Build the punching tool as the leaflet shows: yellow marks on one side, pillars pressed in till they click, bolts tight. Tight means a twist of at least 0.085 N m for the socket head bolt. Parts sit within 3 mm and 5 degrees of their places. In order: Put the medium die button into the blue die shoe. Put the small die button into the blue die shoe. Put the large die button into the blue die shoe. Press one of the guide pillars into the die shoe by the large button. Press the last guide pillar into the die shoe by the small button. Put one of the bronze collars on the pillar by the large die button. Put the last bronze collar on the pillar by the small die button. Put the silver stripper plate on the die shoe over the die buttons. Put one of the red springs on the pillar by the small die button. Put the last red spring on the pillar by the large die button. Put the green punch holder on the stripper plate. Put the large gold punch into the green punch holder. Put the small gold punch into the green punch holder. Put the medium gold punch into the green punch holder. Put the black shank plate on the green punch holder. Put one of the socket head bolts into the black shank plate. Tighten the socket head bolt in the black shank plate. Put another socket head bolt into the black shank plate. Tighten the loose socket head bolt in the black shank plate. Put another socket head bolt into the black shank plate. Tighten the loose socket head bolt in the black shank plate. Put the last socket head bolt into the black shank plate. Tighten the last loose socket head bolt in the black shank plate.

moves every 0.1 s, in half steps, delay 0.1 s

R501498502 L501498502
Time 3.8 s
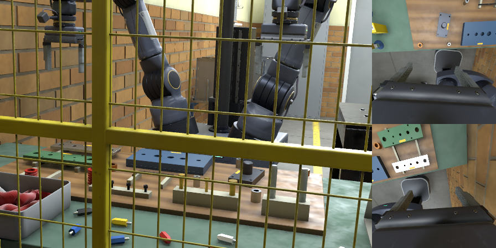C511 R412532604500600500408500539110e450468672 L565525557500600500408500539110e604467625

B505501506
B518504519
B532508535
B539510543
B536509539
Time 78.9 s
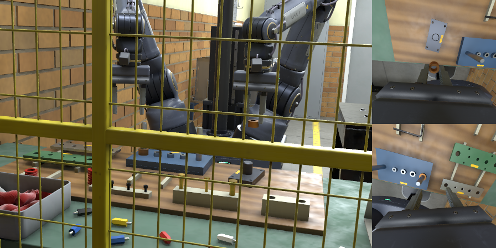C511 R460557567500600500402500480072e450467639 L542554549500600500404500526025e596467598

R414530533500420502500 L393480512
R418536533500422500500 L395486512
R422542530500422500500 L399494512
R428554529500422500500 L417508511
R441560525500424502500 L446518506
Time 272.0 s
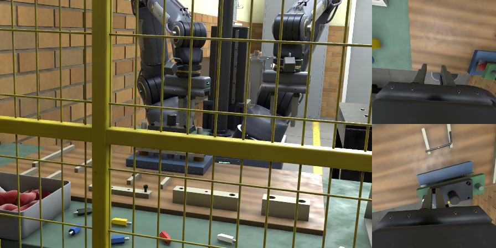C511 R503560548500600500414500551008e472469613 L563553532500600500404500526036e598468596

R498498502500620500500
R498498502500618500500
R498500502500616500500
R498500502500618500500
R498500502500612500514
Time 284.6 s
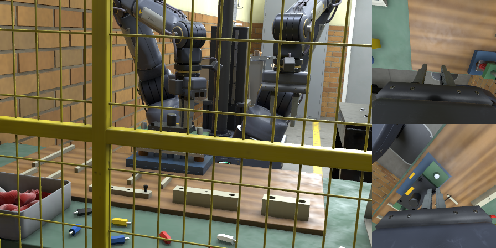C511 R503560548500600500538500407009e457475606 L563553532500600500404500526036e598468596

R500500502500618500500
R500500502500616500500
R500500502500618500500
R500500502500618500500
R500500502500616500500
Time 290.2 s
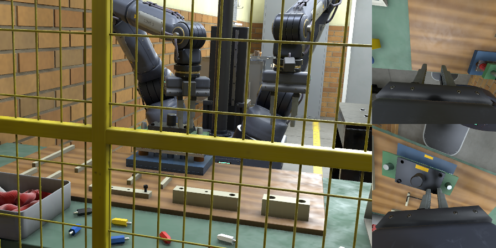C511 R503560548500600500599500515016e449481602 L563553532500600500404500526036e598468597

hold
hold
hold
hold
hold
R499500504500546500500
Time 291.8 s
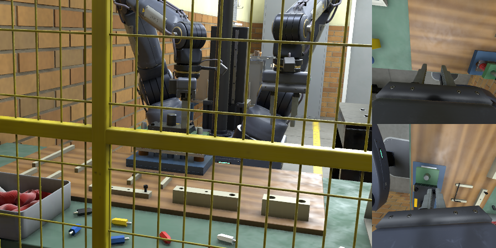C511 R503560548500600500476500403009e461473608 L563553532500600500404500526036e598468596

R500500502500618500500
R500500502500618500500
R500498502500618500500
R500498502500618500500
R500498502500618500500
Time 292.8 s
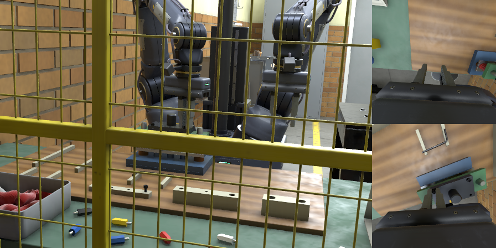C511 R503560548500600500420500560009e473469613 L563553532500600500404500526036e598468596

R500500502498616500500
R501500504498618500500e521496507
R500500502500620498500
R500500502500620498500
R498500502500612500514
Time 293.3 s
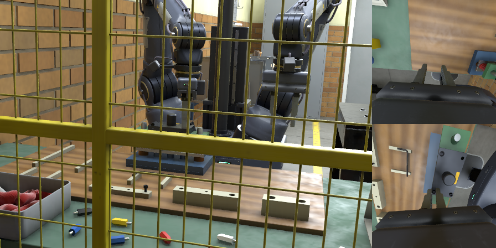C511 R503560548500600500521500598009e480468615 L563553532500600500404500526036e598468596

R500498502500572500506
hold
hold
R498500502
hold
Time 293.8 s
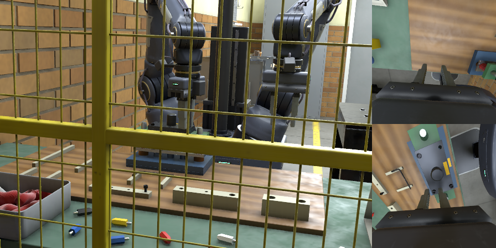C511 R503560548500600500551500586015e482467616 L563553532500600500404500526036e598468596

hold
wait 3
R500484502
R498472502
R498466500498498500500
R495474495500490500505
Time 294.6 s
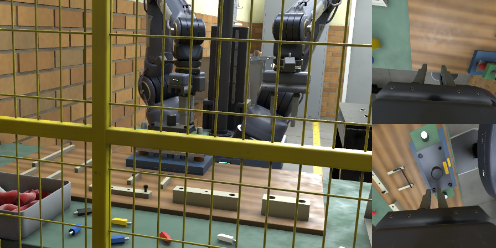C511 R503556548500600500550500587015e482467617 L563553532500600500404500526036e598468596

R490486477500468500500
R484498460500444500504
R478506451500430500500
R478508449500428500500
R478508449498428500500
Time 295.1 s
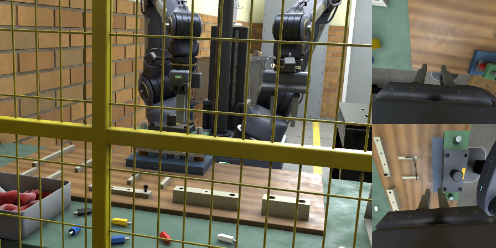C511 R499555538500600500506500600019e479470609 L563553532500600500404500526036e598468596

R478508449498426500504
R478508449500426500500
R478510449500428500506
R478510447498426500500
R478512449498424500500
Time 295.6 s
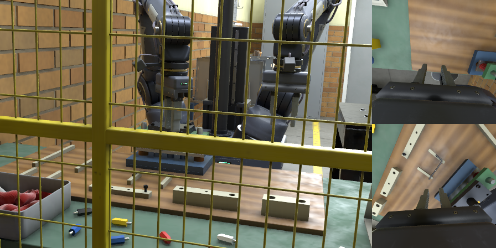C511 R494558524500600500444500583025e475477597 L563553532500600500404500526036e598468597

R480512450500426500500
R480516450500426500500
R478516449500426500500
R478518451498426500500
R481520452498428500500
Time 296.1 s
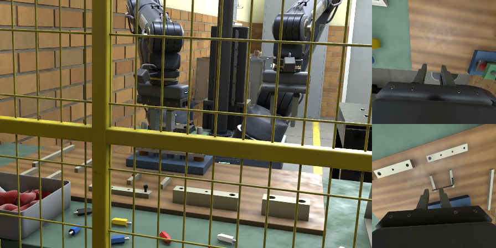C511 R489562511500600500405500532025e472488586 L563553532500600500404500526036e599468597

R481522452498426500500
R481524454500426500500
R481528454500426500500
R483534458500426500500
R484538464498426500500
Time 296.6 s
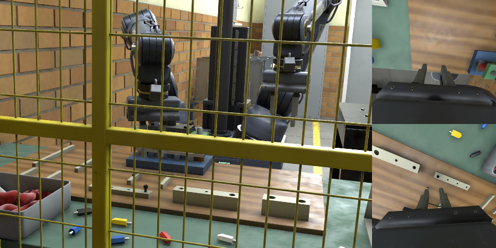C511 R484568499500600500404500473025e471498577 L563553532500600500404500526036e599468597

R488542474498430500500
R491542483498438500500
R497532492500460500500
R498518498500482500500
hold
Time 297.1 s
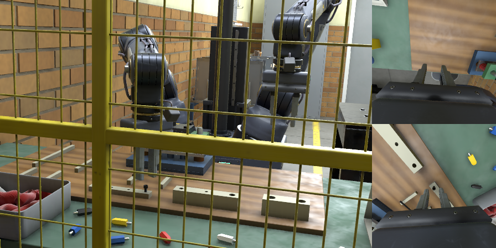C511 R482578494500600500428500430025e470510571 L563553532500600500404500526036e599468597

R500502502498498500500
hold
hold
hold
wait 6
R499508504
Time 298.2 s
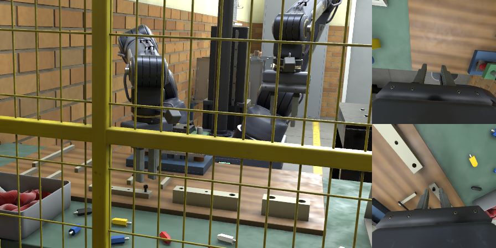C511 R482579494500600500429500430025e470509571 L563553532500600500404500526036e599468597

R497518505
R497520505
R498516502
R500508502
hold
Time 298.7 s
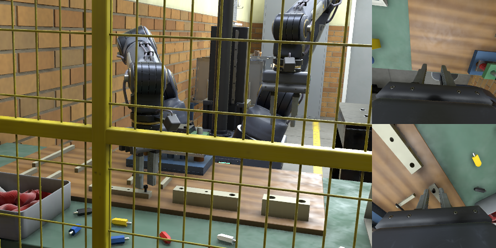C511 R482583494500600500429500430025e469510571 L563553532500600500404500526036e599468597

hold
R500498502500500500475
hold
hold
hold
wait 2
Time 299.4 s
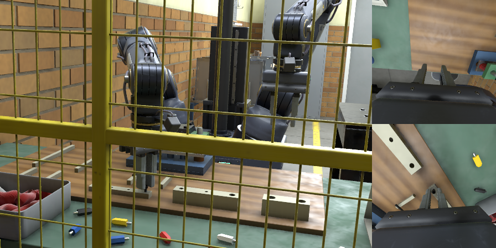C511 R482583494500600500429500430008e469510571 L563553532500600500404500526036e599468597

hold
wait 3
R498492502
R499482504
R501468504500498500500
R501458504500494500500
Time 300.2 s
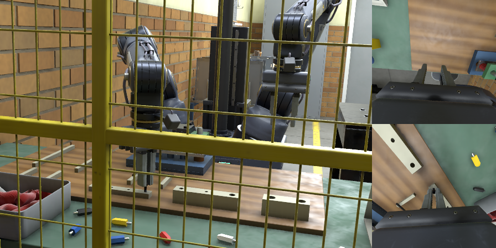C511 R482581494500600500429500430008e469510571 L563553532500600500404500526036e599468597

R500442512500472500500
R500430526500450500500
R501424546500432500500
R500432563500428500500
R500438577500424500500
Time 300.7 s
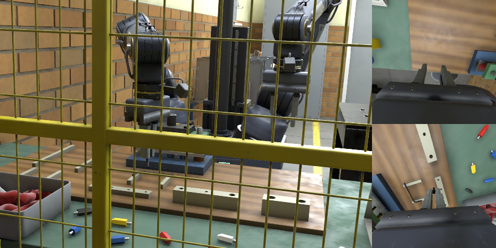C511 R482563502500600499466499406008e466497579 L563553532500600500404500526036e599468597

R501446585502424500500
R503456587502424500500
R504460590500424500500
R502466593500424500500
R504468594502424500500
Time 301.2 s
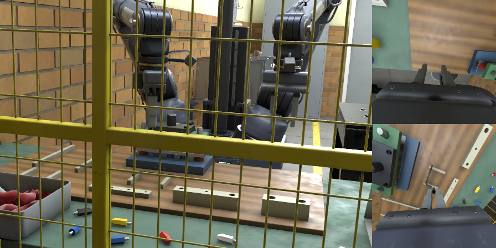C511 R483553522500600499526499404008e457484593 L563553532500600500404500526036e599468597

R502476595502426500500
R503478597502424500500
R503482597500424500500
R505484596500424500500
R505492596502424500500
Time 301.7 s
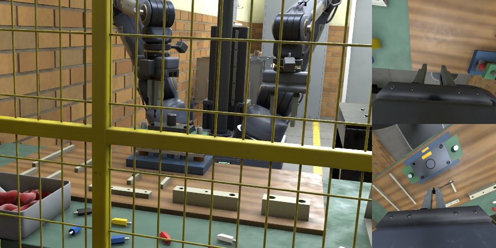C511 R484547548500600499585499447008e448473617 L563553532500600500404500526036e598468596

R502498595502426500500
R502510579502436500500
R503518558502450500500
R503520532500470500500
R500514512500488500500
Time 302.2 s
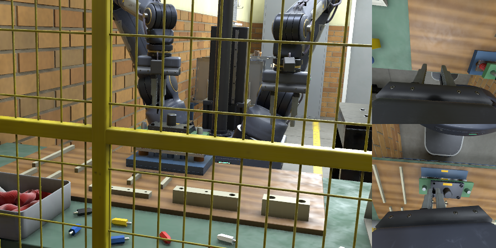C511 R485550565500600500600500494008e446470631 L563553532500600500404500526036e598468596

R501508504
hold
R500500502
hold
hold
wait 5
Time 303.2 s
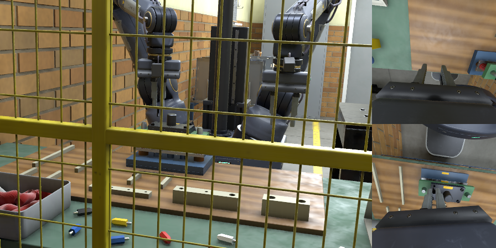C511 R485551565500600500600500495008e446470630 L563553532500600500404500526036e598468596

hold
R502506502
R502514500
R502518500
R500514500
R500508502
hold
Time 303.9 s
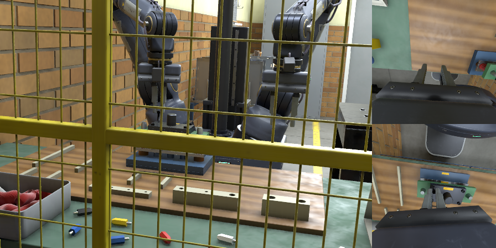C511 R485554565500600500600500495008e446471628 L563553532500600500404500526036e598468596

R500504502
R500506502
R500506502
hold
hold
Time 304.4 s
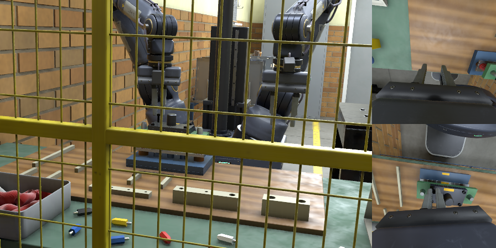C511 R485556565500600500600500495008e446471628 L563553532500600500404500526036e598468596

hold
R500502502
R501508504
R499512504
R498514502
R500512502
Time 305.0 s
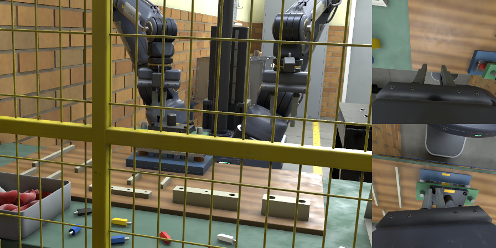C511 R485558565500600500600500495008e446471627 L563553532500600500404500526036e598468596

R500508502
R500504502
hold
hold
R500500502500546500500
R500500502500592500500
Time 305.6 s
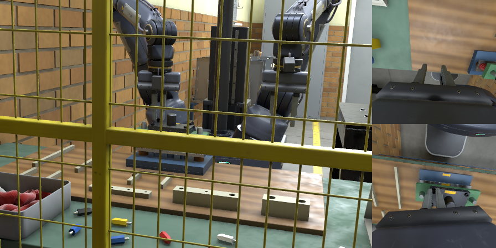C511 R485559565500600500600500495008e446471627 L563553532500600500404500526036e598468596

R500500502500614500500
R500500502500616500500
R500500502500618500500
R500500502500616500500
R500500502500618500500
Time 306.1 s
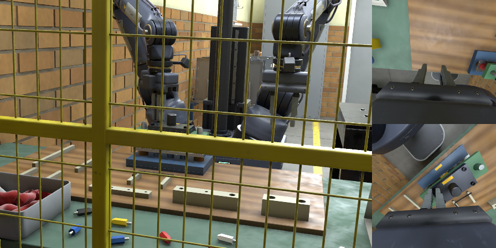C511 R485559565500600500556500417008e449470628 L563553532500600500404500526036e598468596

R500500502500618500500
R502500502500620500500
R502500502500618500500
R502500502500618500500
R500500502500616500500
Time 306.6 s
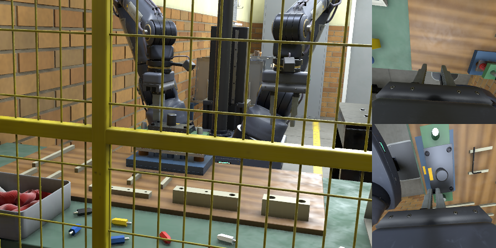C511 R485559565500600500448500414008e453468629 L563553532500600500404500526036e598468596

R500500502500618500500
R500500500498616500500
R500500500498620500500
R500500500500618500500
R500500500500620500500
